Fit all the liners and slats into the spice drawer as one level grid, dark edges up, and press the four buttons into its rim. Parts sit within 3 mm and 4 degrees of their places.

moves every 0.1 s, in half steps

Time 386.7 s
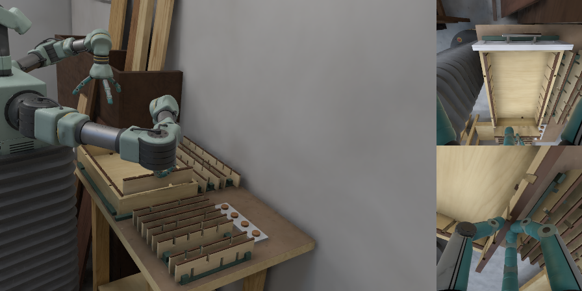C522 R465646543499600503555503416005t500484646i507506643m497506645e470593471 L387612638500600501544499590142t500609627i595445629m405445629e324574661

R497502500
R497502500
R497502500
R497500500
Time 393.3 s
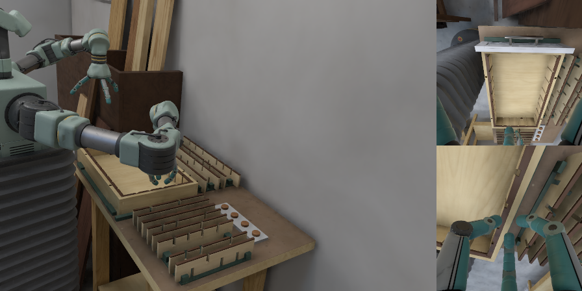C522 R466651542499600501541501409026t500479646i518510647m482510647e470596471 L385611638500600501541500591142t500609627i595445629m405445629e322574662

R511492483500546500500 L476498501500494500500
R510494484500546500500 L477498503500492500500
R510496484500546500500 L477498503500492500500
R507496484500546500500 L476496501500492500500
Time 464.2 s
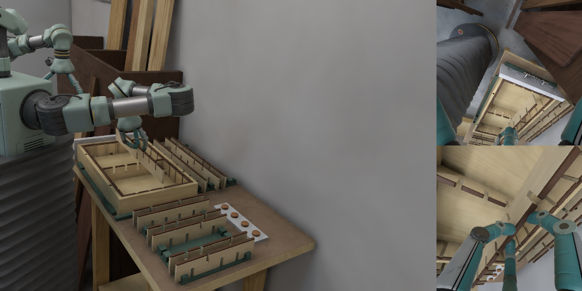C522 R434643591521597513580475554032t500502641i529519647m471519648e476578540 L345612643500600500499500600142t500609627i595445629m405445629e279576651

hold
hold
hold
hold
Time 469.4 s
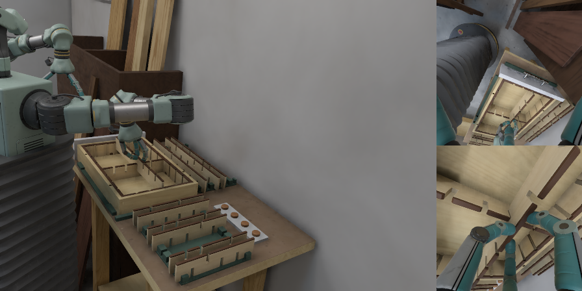C522 R434656591519597512581477554032t500502641i529519647m471519647e477586542 L345612643500600500499500600142t500609627i595445629m405445629e279576651

R500508497
hold
R499500499
hold
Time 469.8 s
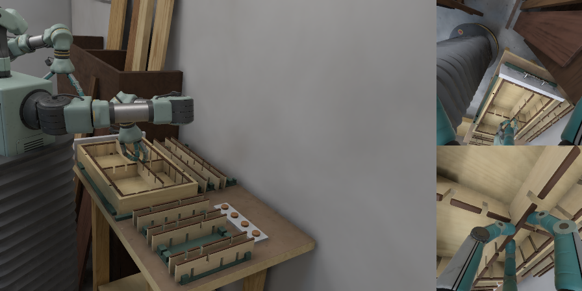C522 R434657591519597512581477554032t500502641i529519647m471519647e477587542 L345612643500600500499500600142t500609627i595445629m405445629e279576651

hold
hold
Rt500478511i513507500m487507500
Rt500477510i514506500m487506500
Rt500477510i515506500m486505500
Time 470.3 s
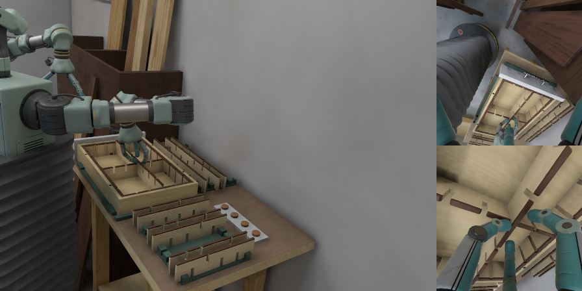C522 R434657591519597512581477554048t500489649i537522647m464522648e477587542 L345612643500600500499500600142t500609627i595445629m405445629e279576651

R499498499t500492502i511506499m489505499
Rt500498499i502502499m497502499
Rt500501499i498500500m501501500
Rt500506496m503499500
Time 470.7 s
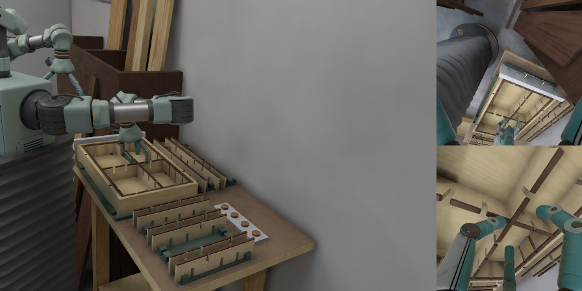C522 R434657592519597513581477554062t500486648i544526647m456526647e477587542 L345612643500600500499500600142t500609627i595445629m405445629e279576651

Rt500505499
Rt500505501
Rt500501502
Rt500501501i500499500
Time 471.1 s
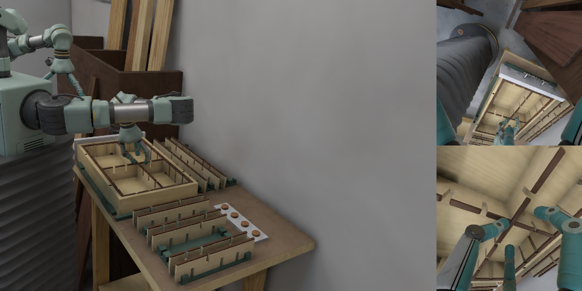C522 R434657591519597512581477554055t500492648i542525647m458525647e477587542 L345612643500600500499500600142t500609627i595445629m405445629e279576651

Rt500500499
hold
R499496499
R499484496
R499468493
R506454486501504501500
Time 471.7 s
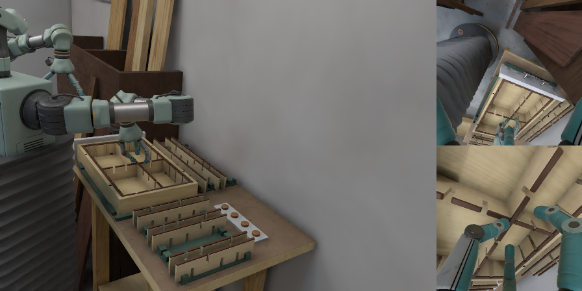C522 R434655591519597512581477554055t500492647i543524647m458525647e477586541 L345612643500600500499500600142t500609627i595445629m405445629e279576651

R516448476501508501500
R534460452501518504500
R551476429501526504500
R562492415501532507500
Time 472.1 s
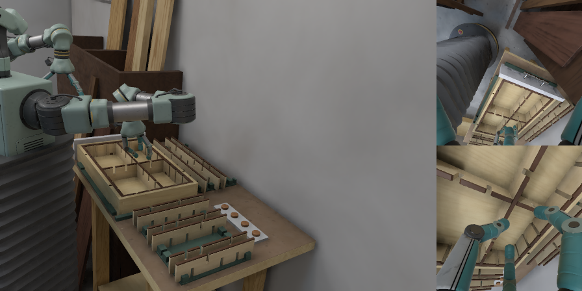C522 R439648585519598512585478547055t500492647i543524647m458525647e479583531 L345612643500600500499500600142t500609627i595445629m405445629e279576651

R565498409501534507500
R566500408501536507500
R565500407500536506500
R561498408500536506500
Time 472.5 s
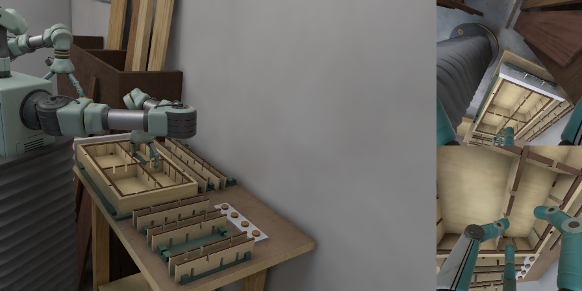C522 R449649571517598510593481531055t500492647i543524647m458525647e481586507 L346612643500600500499500600142t500609627i595445629m405445629e279576651

R555496411500536506500
R552494414501536504500
R552496414500536503500
R555500411500534503500
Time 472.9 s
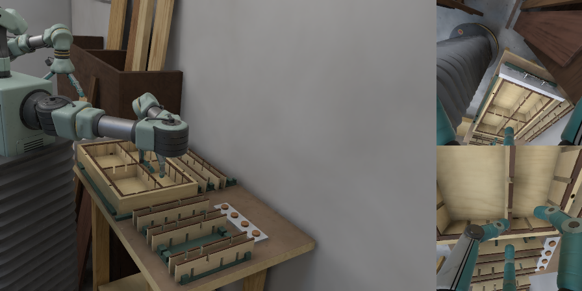C522 R460648554515599507598485508055t500492647i543524647m458525647e476591485 L346612643500600500499500600142t500609627i595445629m405445629e279576651

R558504408499534504500
R562504407499536504500
R563502408499536504500
R565502409500536503500
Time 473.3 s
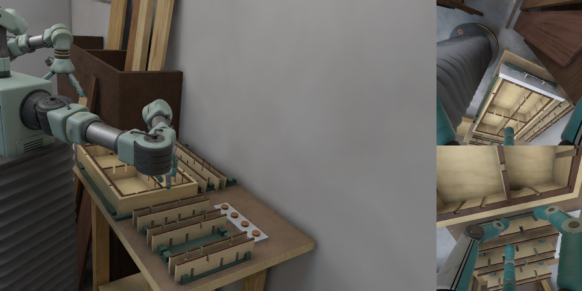C522 R470649539513599503598488487055t500492647i543524647m458525647e468596466 L346612643500600500499500600142t500609627i595445629m405445629e279576651

R565502412500536503500e450518431
R565504412499536501500
R565504409497536503500
R565502409497536503500e460510455
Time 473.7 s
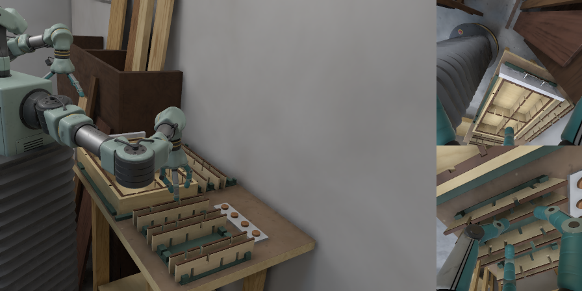C522 R481650523511599501594490467055t500492647i543524647m458525647e459599455 L346612643500600500499500600142t500609627i595445629m405445629e279575651

R563496408499536501500
R561494411499536501500
R559494412499534501500
R559494409499536501500e479498479
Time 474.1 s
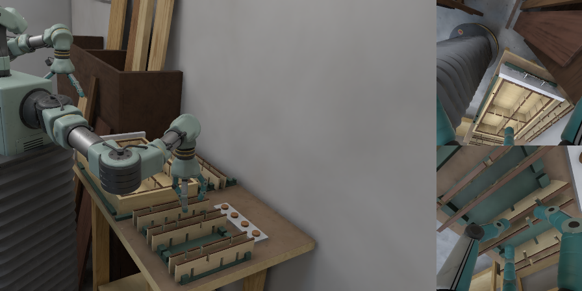C522 R491650510509600498586491450055t500492647i543524647m458525647e452599448 L346612643500600500499500600142t500609627i595445629m405445629e279575652

R559494409497536500500
R558494405497536500500
R556494407497534500500e490496490
R555496408497536500500
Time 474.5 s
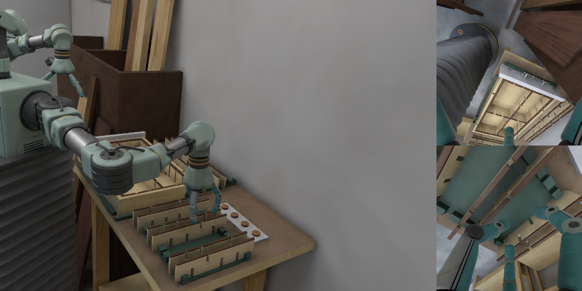C522 R502650492507600495573491432055t500492647i543524647m458525647e449598445 L346612643500600500499500600142t500609627i595445629m405445629e279576651

R555502414497534500500
R548512426497530500500
R539524443497524500500e507510507
R524534465
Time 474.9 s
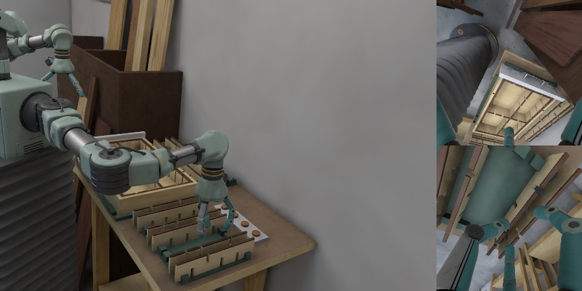C522 R511652479505600493559491420055t500492647i543524647m458525647e449598445 L346612643500600500499500600142t500609627i595445629m405445629e279576651

R513536482
R504524493
hold
R497500500
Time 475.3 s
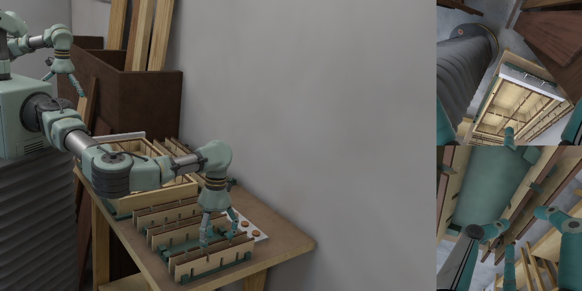C522 R513657477505600492557490418055t500492647i543524647m458525647e449601445 L346612643500600500499500600142t500609627i595445629m405445629e279576651

hold
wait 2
R499498499
R499500499
R500504500499502499500
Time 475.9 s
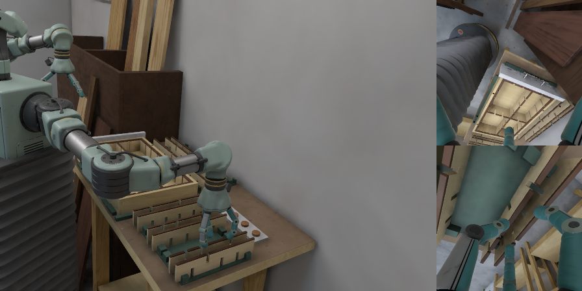C522 R513658477505600492557490418055t500492647i543524647m458525647e449601445 L346612643500600500499500600142t500609627i595445629m405445629e279576651

R499506501
R501508501
R500510500
R501512499
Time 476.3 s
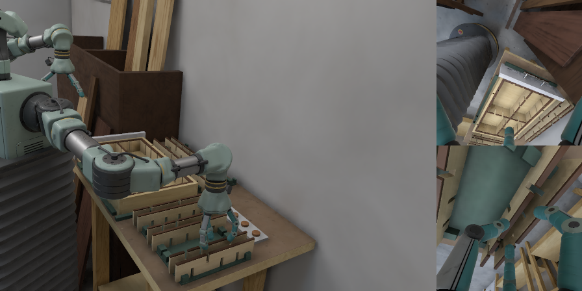C522 R514660477506599491556489418055t500492647i543524647m458525647e450601446 L346612643500600500499500600142t500609627i595445629m405445629e279576651

R499512499
R499512499
R499510501
R499510501
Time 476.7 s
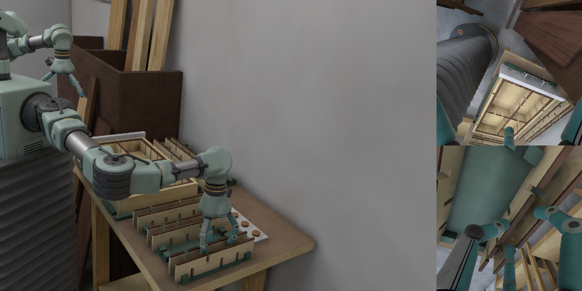C522 R514662477506599491556490418055t500492647i543524647m458525647e450602446 L346612643500600500499500600142t500609627i595445629m405445629e279576651

R499508501
hold
R499500499
hold
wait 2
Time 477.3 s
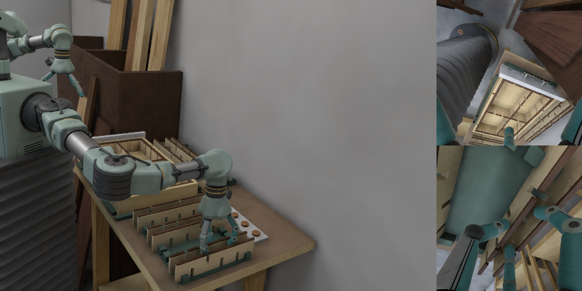C522 R514663477506599491556490418055t500492647i543524647m458525647e450603446 L346612643500600500499500600142t500609627i595445629m405445629e279576651

Rt500517488i488493500m512492500
Ri489494501m510493501
Rt500515489i490494501m510493501
Rt500514489i490494500m510494500
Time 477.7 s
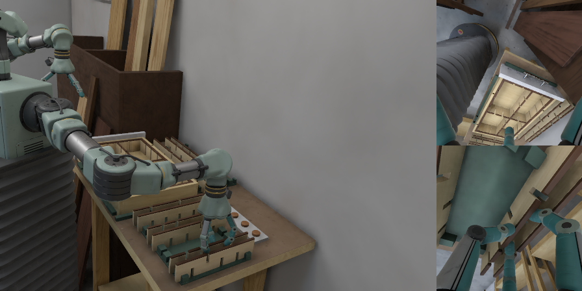C522 R514663478506599491556490418037t500501640i534520648m466520648e450603446 L346612643500600500499500600142t500609627i595445629m405445629e279576651

Rt500517487i490493500m510492500
Rt500520482i490491500m510491499
R499496496t500520485i494491499m506492499
Ri498492499m503492499
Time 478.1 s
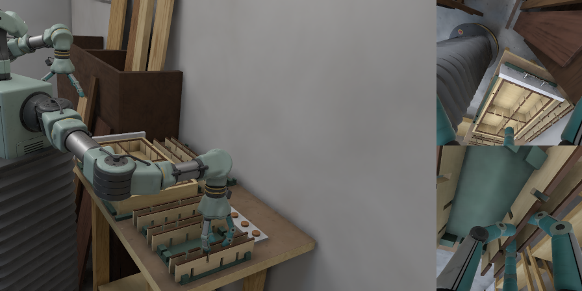C522 R514664478505599491556490418032t500503640i528520650m472520649e450603446 L346612643500600500499500600142t500609627i595445629m405445629e279576651

Ri499492499m501492499
Rt500516488i500491500
hold
hold
Rt500477512
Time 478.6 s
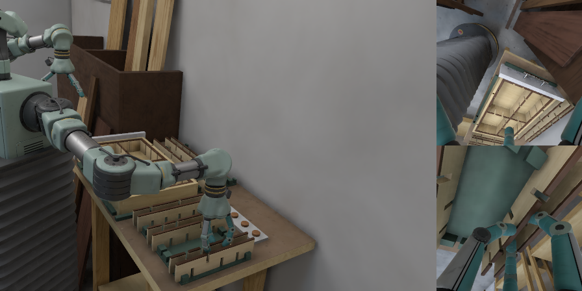C522 R514663478506599491556490418034t500504641i529521650m471521649e450603446 L346612643500600500499500600142t500609627i595445629m405445629e279576651

Rt500484507
Rt500489503
Rt500488502i498497500m502497500
Rt500493501
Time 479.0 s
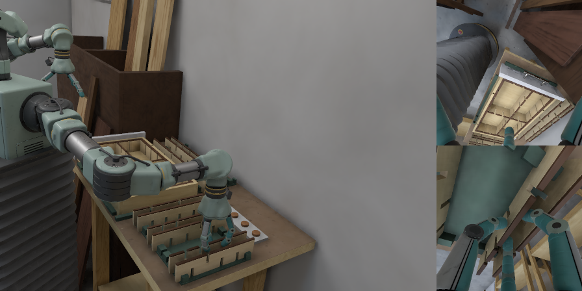C522 R514664477506599491556490418035t500485649i528512650m473513649e450603446 L346612643500600500499500600142t500609627i595445629m405445629e280576651

Rt500494502m501499500
Rt500497502
Rt500498502
hold
hold
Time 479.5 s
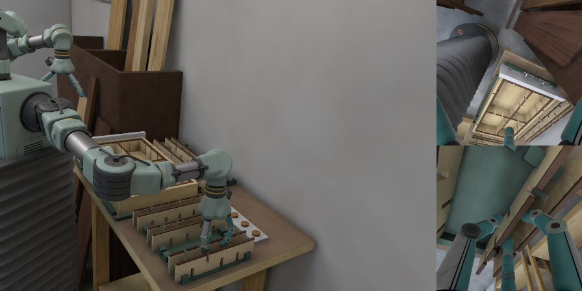C522 R514663477506599491556490418037t500480652i527512650m473512649e450603446 L346612643500600500499500600142t500609627i595445629m405445629e279576651

hold
Ri494501497m505500498
hold
Ri495500497
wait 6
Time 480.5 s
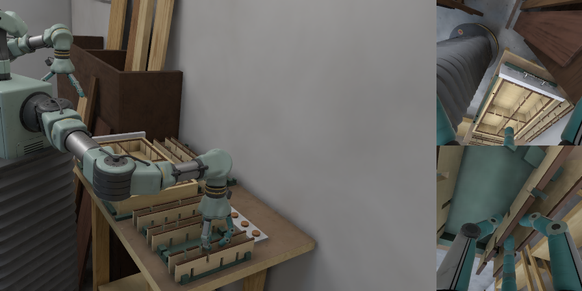C522 R514663477506599491556490418031t500480652i521512647m478512647e450603446 L346612643500600500499500600142t500609627i595445629m405445629e279576651

Rt500527486
hold
Rt500523486
Rt500522482
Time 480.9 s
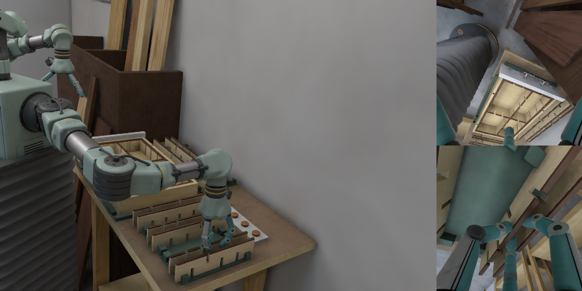C522 R514664477506599491556489418022t500498643i521517647m478517647e450603446 L346612643500600500499500600142t500609627i595445629m405445629e279576651

Rt500524479i501492499m501492499
Rt500523479i501487499m502487498
Rt500522479i499484498m504483497
Ri496483497m506482496
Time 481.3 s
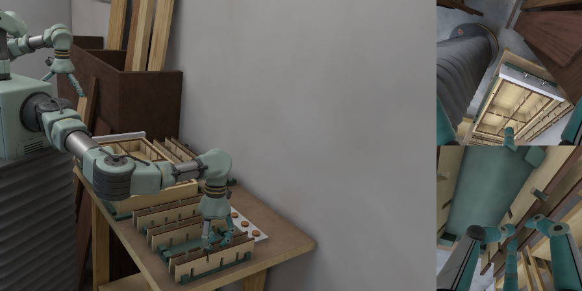C522 R514664477506599491556489418023t500502640i521518647m478518648e450603446 L346612643500600500499500600142t500609627i595445629m405445629e279576651

Ri494482495m509480494
hold
hold
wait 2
R497496500499500499500
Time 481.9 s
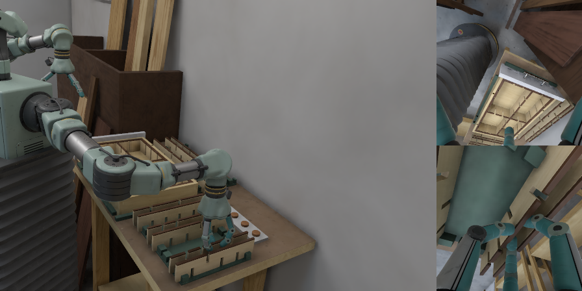C522 R514664477506599491556489418021t500501640i521518647m479518647e450603446 L346612643500600500499500600142t500609627i595445629m405445629e279576651

R497498500497500497500
R496498501494500494500
R497498503493502496500
R496498504492500494500
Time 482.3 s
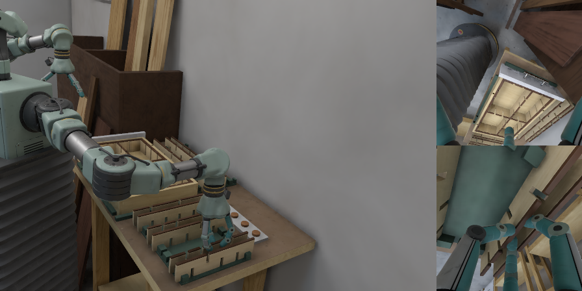C522 R514664477508599488556485418022t500502640i521518647m479518648e450603446 L346612643500600500499500600142t500609627i595445629m405445629e279576651

R496496504490500496500
R496496504490500493500
R496492504492500494500e506500506
R496488501
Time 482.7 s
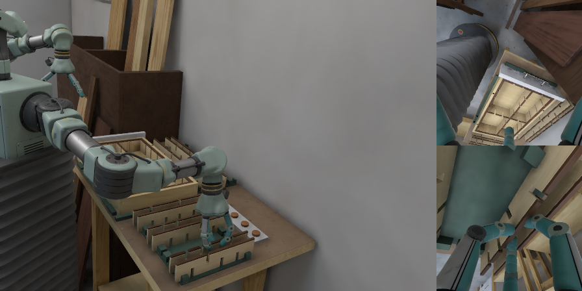C522 R514664478512598481555478419021t500501640i521518647m479518648e450602446 L346612643500600500499500600142t500609627i595445629m405445629e279576651

R497484500
R496482499
R497482500
R497480500
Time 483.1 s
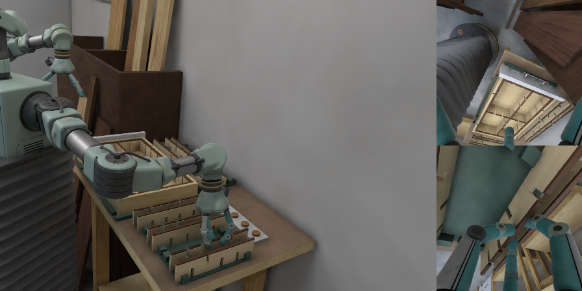C522 R514661478512597481555478419022t500501639i521518647m479518648e450601446 L346612643500600500499500600142t500609627i595445629m405445629e279576651

R497480500
R496480499
R496480499
R496482499
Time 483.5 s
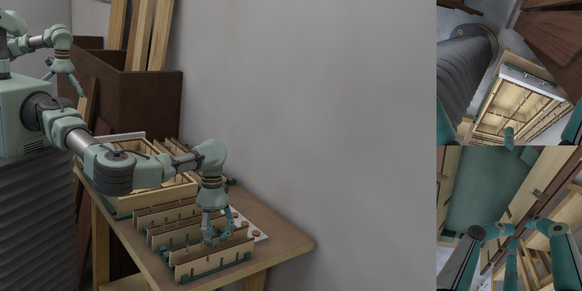C522 R514659478512598481555478419022t500501639i521518647m479518648e450600446 L346612643500600500499500600142t500609627i595445629m405445629e279576651

R497484500
R497488500
R497490500
hold
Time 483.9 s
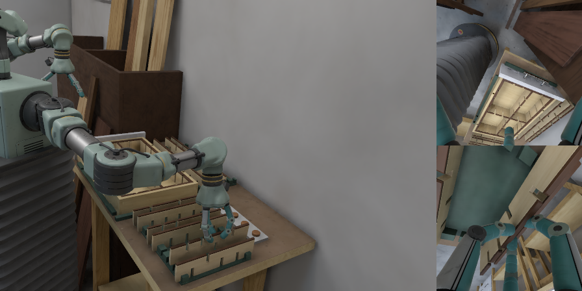C522 R514657478512598481555478419022t500501639i521518647m479518648e450599446 L346612643500600500499500600142t500609627i595445629m405445629e279576651

hold
hold
R496484499
R496470499
R497450500
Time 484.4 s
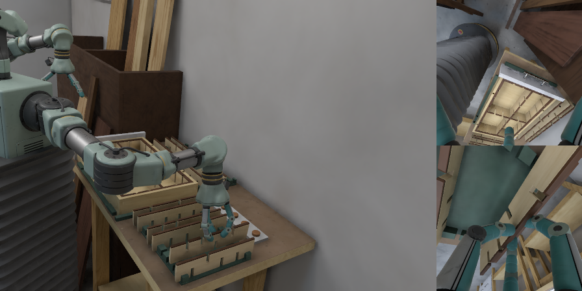C522 R514656478512598481555478419022t500502639i521518647m479518648e450598446 L346612643500600500499500600142t500609627i595445629m405445629e279576651

R496436501
R487432516
R475440531497500500500
R461460554
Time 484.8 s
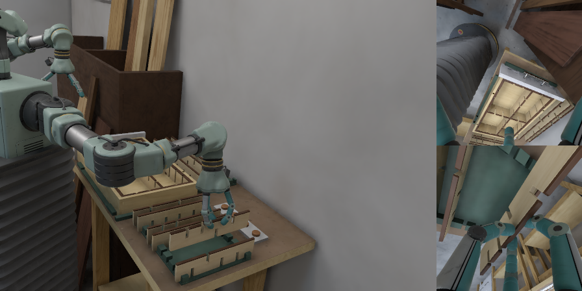C522 R512645480512597481555478419022t500501639i521518647m479518648e451593446 L346612643500600500499500600142t500609627i595445629m405445629e279576651

R452478568
R446490576
R444494579
R441494582499500499500
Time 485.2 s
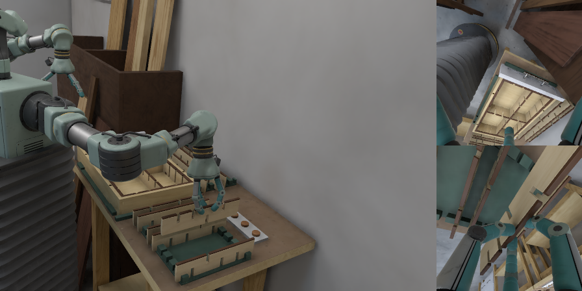C522 R504643492512597480555477420022t500502639i521518647m479518648e453591449 L346612643500600500499500600142t500609627i595445629m405445629e279576651

R437494584
R435494582
R435494579499500501500
R438494579
